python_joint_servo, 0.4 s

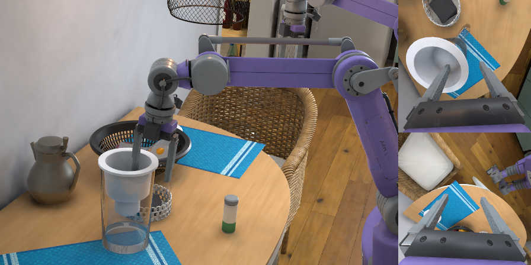R joints 29 -1 76 5 81 -72, 351 -369 1045, 0 0 -100, -68 73 0, 80. L joints 19 18 84 4 76 71, 500 347 960, 8 2 -100, -100 0 -8, 72. Torso joints 218. Camera -39 1622 1680, 29 -87 -41, -94 -35 7
right.servo_j([0.500, -0.017, 1.319, 0.084, 1.415, -1.259])
right.gripper.move(0.080)
left.servo_j([0.323, 0.320, 1.460, 0.067, 1.322, 1.238])
left.gripper.move(0.072)
torso.move(0.218)

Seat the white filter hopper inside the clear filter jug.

left.servo_j([0.326, 0.314, 1.366, 0.067, 1.323, 1.235])
left.gripper.move(0.075)
